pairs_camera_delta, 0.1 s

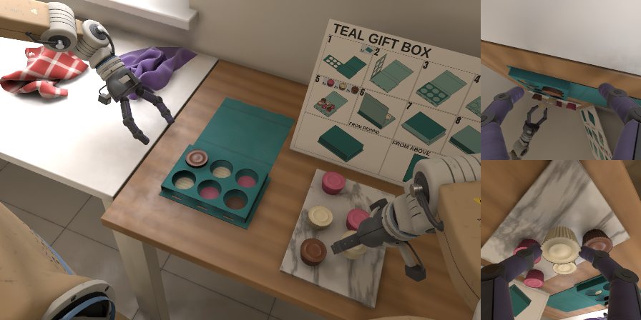R 207 148 727, -18 39 90, -92 25 -29, 44, tips 0 -31 146, 0 30 146. L -191 -73 923, 58 79 20, 35 -47 81, 93, tips 0 55 146, 0 -55 147. Base. Camera 710, 6 -65 -76

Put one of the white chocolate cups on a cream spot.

R: position x=-41 y=-32 z=+15 rotation rx=-0.2 ry=-0.1 rz=-0.1 grip=-15 thumb thumb_x=+0 thumb_y=+4 thumb_z=-1 index index_x=+0 index_y=-7 index_z=-1 | L: position x=+0 y=+0 z=+0 grip=+1 thumb thumb_x=+0 thumb_y=+1 thumb_z=+0 index index_x=+0 index_y=+0 index_z=+0 | base forward=+0 left=+0 turn_left=+0.0
